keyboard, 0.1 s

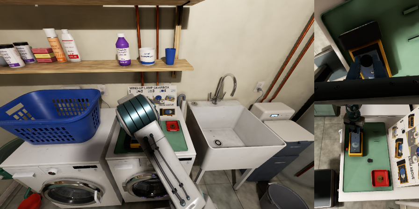R -160 621 538, 0 100 0, 25 0 97, 24. Base. Camera 714, 0 57 82, 100 0 0

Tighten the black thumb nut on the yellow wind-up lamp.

> e1 x10
